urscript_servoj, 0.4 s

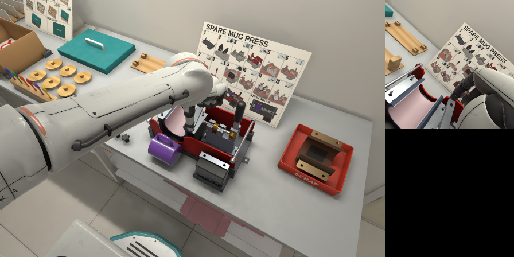R joints 7 1 110 8 41 -40, 621 -7 178, -2 1 -100, 98 18 -2, 64, tips 21 8 177, 22 123 178, 9 64 89, -14 60 80, -31 60 72. Torso joints 408. Base. Camera 223 -234 730, 50 31 -81, 51 -86 -2
servoj([0.1242, 0.0123, 1.9266, 0.1402, 0.7222, -0.6975])
rq_move(135)
set_thumb([0.021, 0.008, 0.177])
set_index([0.022, 0.123, 0.178])
set_middle([0.009, 0.064, 0.089])
set_ring([-0.014, 0.060, 0.080])
set_little([-0.031, 0.060, 0.072])
set_torso([0.408])
set_base([0.000, 0.000, 0.0000])

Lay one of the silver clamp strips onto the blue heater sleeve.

servoj([0.0560, 0.0515, 1.9567, -0.0531, 0.5672, -0.2744])
rq_move(163)
set_thumb([0.022, 0.029, 0.176])
set_index([0.023, 0.103, 0.177])
set_ring([-0.015, 0.060, 0.079])
set_little([-0.031, 0.059, 0.072])
set_base([0.000, 0.000, -0.0002])
